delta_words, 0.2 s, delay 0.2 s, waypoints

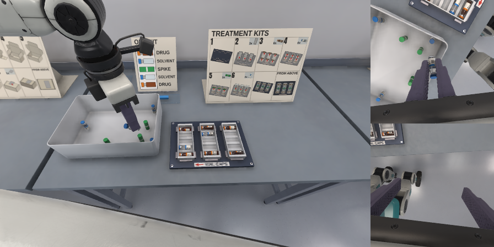R 362 165 84, 0 100 0, 98 0 -17, 128. L -147 321 250, 1 100 1, 59 1 -81, 15. Base. Head 10 52. Camera 487, 0 79 61, 100 0 0

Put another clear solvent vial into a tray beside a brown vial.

R right 0 L right 57 down 15 away 1 tipaway 5 cw 8 tipright 10 close 6 B500500500
